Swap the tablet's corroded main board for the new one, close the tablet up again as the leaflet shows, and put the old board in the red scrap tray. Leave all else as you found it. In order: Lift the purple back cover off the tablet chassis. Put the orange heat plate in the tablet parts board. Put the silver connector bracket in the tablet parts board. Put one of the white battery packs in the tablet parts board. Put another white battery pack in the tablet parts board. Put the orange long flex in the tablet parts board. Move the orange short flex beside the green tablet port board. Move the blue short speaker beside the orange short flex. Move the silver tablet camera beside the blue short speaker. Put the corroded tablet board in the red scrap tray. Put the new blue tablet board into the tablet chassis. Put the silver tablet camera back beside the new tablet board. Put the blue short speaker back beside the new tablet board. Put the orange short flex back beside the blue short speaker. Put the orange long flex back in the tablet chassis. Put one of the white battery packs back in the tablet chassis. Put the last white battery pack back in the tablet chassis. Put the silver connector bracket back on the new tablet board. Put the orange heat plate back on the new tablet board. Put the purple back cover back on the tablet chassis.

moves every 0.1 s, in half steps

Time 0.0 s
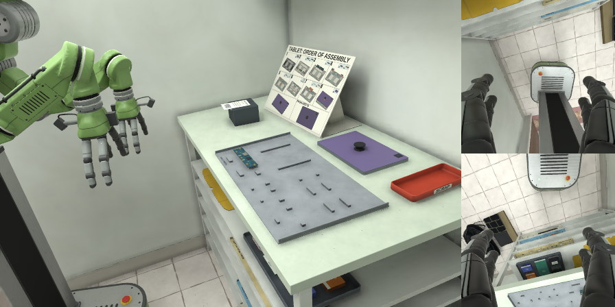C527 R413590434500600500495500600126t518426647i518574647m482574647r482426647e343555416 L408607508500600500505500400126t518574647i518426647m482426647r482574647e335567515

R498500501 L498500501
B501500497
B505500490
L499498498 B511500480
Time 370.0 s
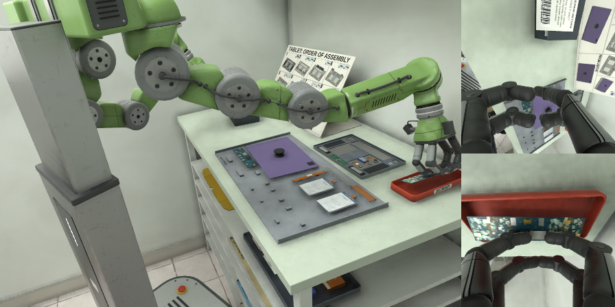C527 R621624434514592464594499535015t519485631i518516632m482506629r482494629e535570446 L473589561549587499586452518000t500500647i518489608m482489608r482511609e404588521

R492492501
hold
hold
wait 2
R497500499
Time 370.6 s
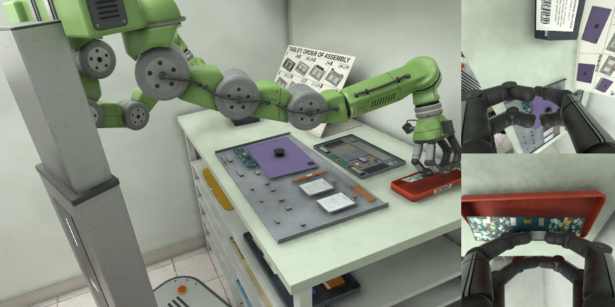C527 R620623434514592464594499535015t519485631i518516632m482506629r482494629e535571446 L473590561549587499586452518000t500500647i518489608m482489608r482511609e404588521

R497504499
R496506499
R496508501
R498508501
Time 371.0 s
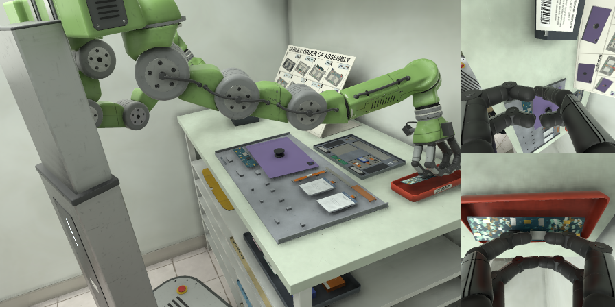C527 R620625434514592464594499535015t519485631i518516632m482506629r482494629e535571446 L473589561549587499586452518000t500500647i518489608m482489608r482511609e404588521

R498506501
R498506501
R498506501
R498506501
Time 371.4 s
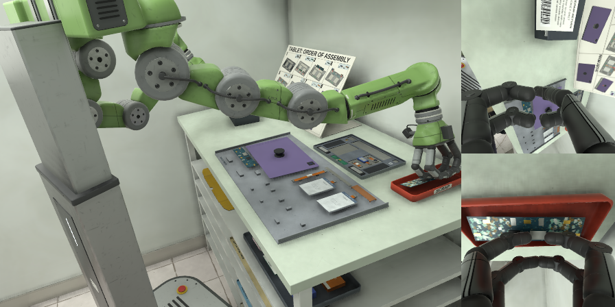C527 R621627434514592464594500535015t519485631i518516632m482506629r482494629e535570446 L473589561549587499586452518000t500500647i518489608m482489608r482511609e404588521

R498504501
R497504499
R497502499
R496502499
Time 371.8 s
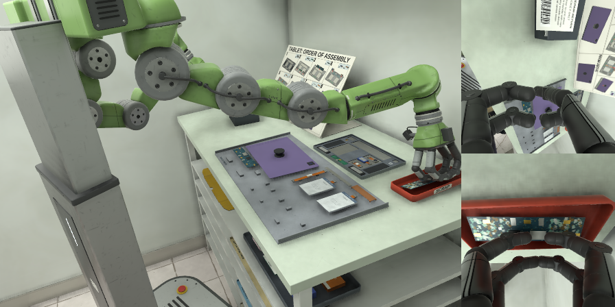C527 R621628434514592464594500535015t519485631i518516632m482506629r482494629e535570446 L473590561549587499586452518000t500500647i518489608m482489608r482511609e404588521

R496500501
R496502499
R496502499
R496502499
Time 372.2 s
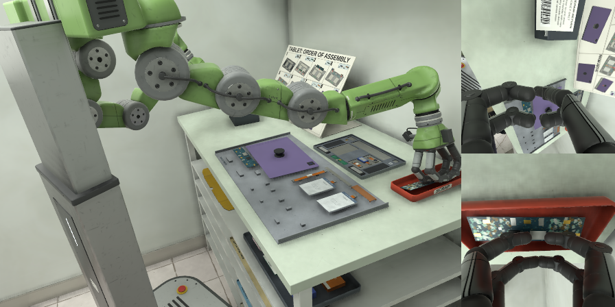C527 R621629434514592464594499535015t519485631i518516632m482506629r482494629e535570446 L473590561549587499586452518000t500500647i518489608m482489608r482511609e404588521

R498502501
R498500501
R496500501
R496502501
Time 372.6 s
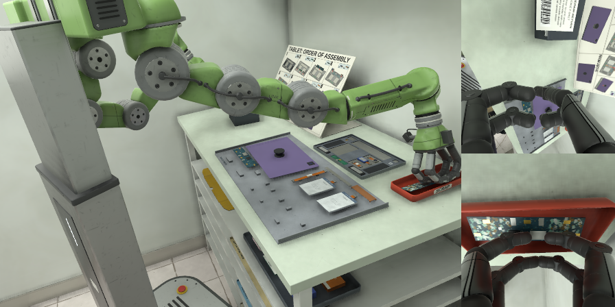C527 R621630435514592464594499535015t520485631i518516631m482506629r482494629e535569446 L472589561549587499586452518000t500500647i518489608m482489608r482511609e404588521

R496504499
R496496499
hold
hold
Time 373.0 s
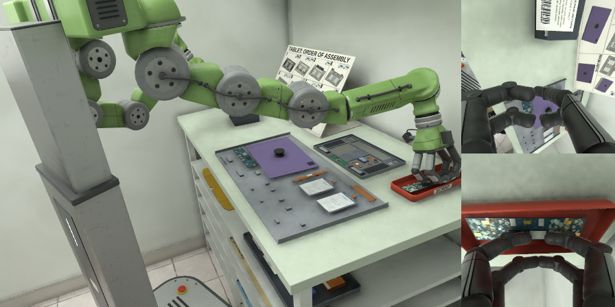C527 R621630435514592464594499535015t520485631i518516632m482506629r482494629e535570446 L473590561549587499586452518000t500500647i518489608m482489608r482511609e404588521

R496496499
hold
Ri501478487m500482488
Rt499509495i501487494m500490494r500510494
Rt500501500i500498500m500499500r500501500
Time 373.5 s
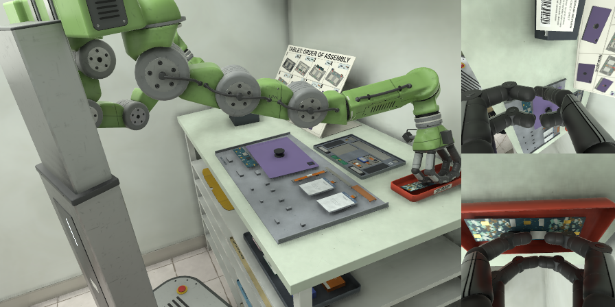C527 R621630435514592464594499535015t519485631i518516632m482506630r482494630e535570446 L473589561549587499586452518000t500500647i518489608m482489608r482511609e404588521

Rt500499500i500501500m500501500r500499500
Rt500498500i500502500m500502500r500498500
Rt500497499i500503499m500502499r500498499
Rt500495500i500505499m500509500r500492500
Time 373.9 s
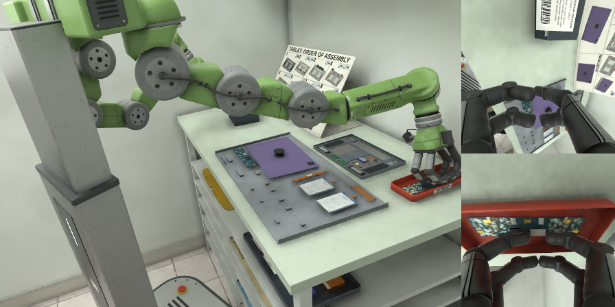C527 R621630435514592464594499535019t519482631i518518632m482508629r482492630e535570446 L473589561549587499586452518000t500500647i518489608m482489608r482511609e404588521

Rm500511501r500489501
Rt499499500i500501499
Ri500499500
Ri500498500
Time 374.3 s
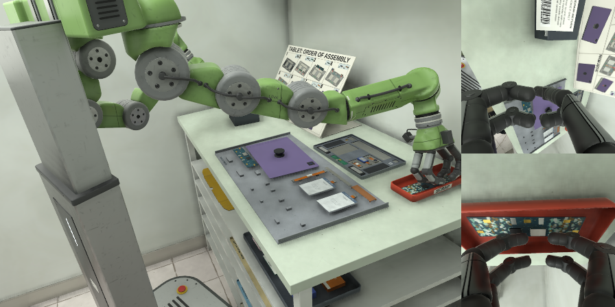C527 R621630435514592464594499535023t518480631i518520631m482518631r482482631e535570446 L473590561549587499586452518000t500500647i518489608m482489608r482511609e404588521

Rm500501500
R496496499
R496492499
R496490501
R494484502
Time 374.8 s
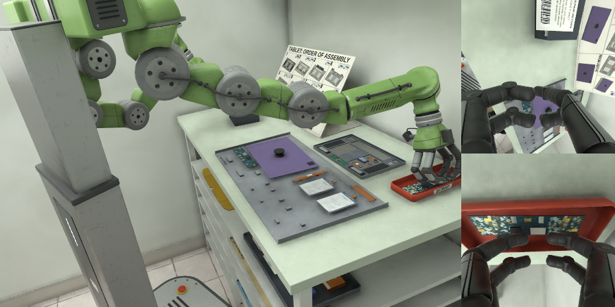C527 R621629435514592464594499535022t518481631i518519631m482519631r482481631e535570446 L473589561549587499586452518000t500500647i518489608m482489608r482511609e404588521

R494474500
R490466502
R486460503
R479460506
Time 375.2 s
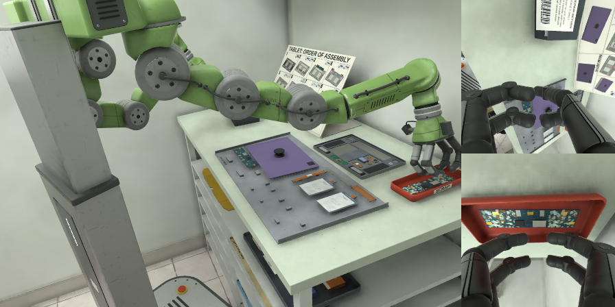C527 R620623435514592464594499535022t518481631i518519631m482519631r482481631e534572446 L473589561549587499586452518000t500500647i518489608m482489608r482511609e404588521

R472460510
R469466513
R471474513
R476484509
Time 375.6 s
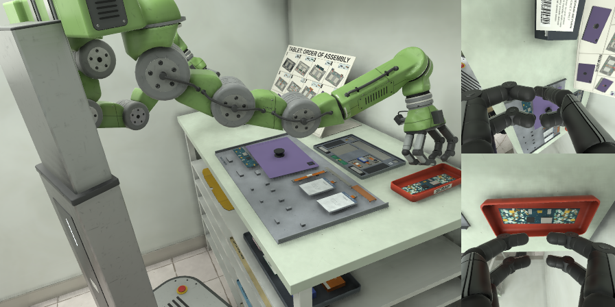C527 R615616437515592465593499536022t518481631i518519631m482519631r482481631e531577447 L472589561549587499586452518000t500500647i518489608m482489608r482511609e404588521

R484492504
hold
hold
hold
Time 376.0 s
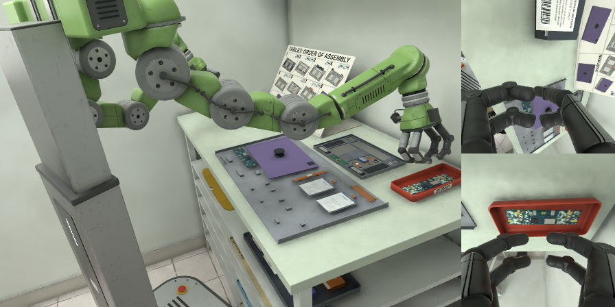C527 R613616438514592464594499535022t518481631i518519631m482519631r482481631e530578447 L473589561549587499586452518000t500500647i518489608m482489608r482511609e404588521

R494496502
R491496503500498500500
R484496508502494499500
R478496510502492499500
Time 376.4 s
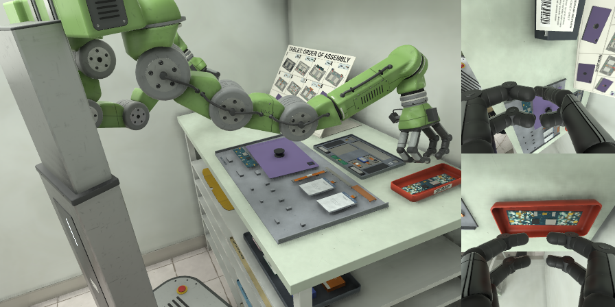C527 R612616439515593465593499537022t518481631i518519631m482519631r482481631e529579447 L473590561549587499586452518000t500500647i518489608m482489608r482511609e404588521

R471496515503488501500
R464494517503484503500
R458494524503482503500
R453492528503480503500
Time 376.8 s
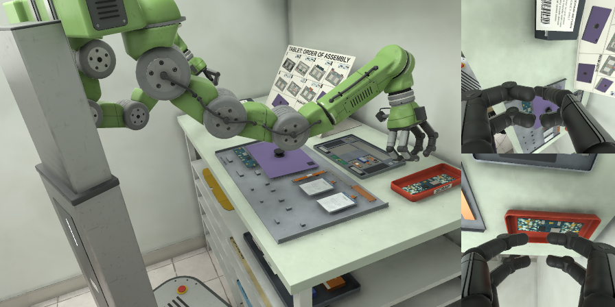C527 R606615443518593469588499547022t518481631i518519631m482519631r482481631e524585448 L473590561549587499586452518000t500500647i518489608m482489608r482511609e404588521

R444490533503476503500
R437488538504472505500
R432490542504470505500
R432490542504470505500e448508504
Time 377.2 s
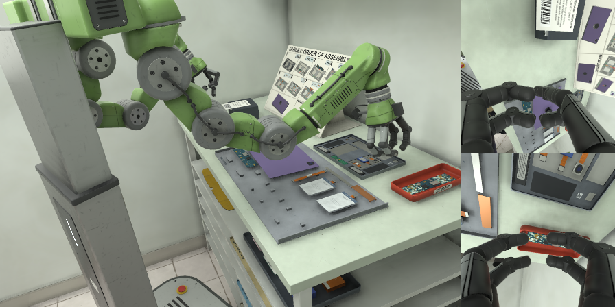C527 R594613450521595475578499563022t518481631i518519631m482519631r482481631e515592449 L472590561549587499586452518000t500500647i518489608m482489608r482511609e404588521

R432490542505470507500
R430490540505470507500e442486500
R430496540505470507500
R430492540505470507500
